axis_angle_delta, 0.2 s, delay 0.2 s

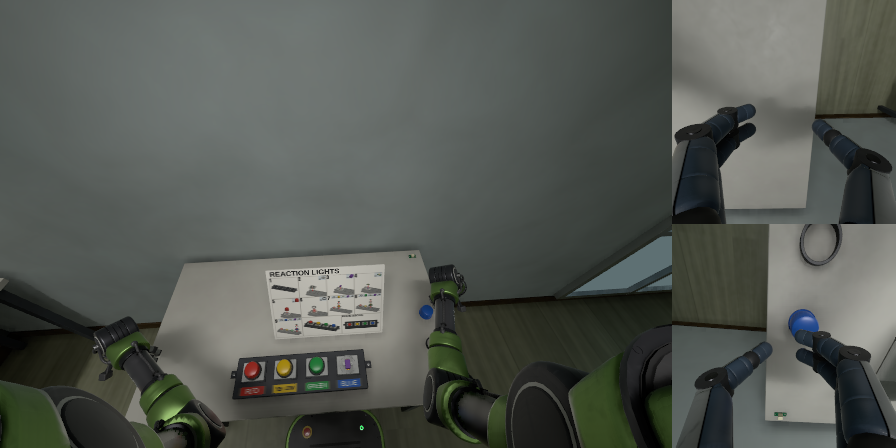R 489 -436 105, 0 0 -100, -18 98 0, 25, tips 0 -21 145, 12 20 147, -12 20 146. L 354 609 134, 0 0 -100, 11 99 0, 62, tips 0 40 145, 12 -39 147, -12 -39 147. Base. Camera 111 -7 1025, 66 -4 -75, -6 -100 0

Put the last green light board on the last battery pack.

right position: 0.0 0.1 0.0; thumb: 0.0 0.0 0.0; index: 0.0 0.0 -0.1; middle: 0.0 0.0 0.0
left position: 0.0 0.1 -0.1; thumb: 0.0 0.0 0.0; index: 0.0 0.0 0.0; middle: 0.0 0.0 0.0
base: 9.1 -3.0 9.7
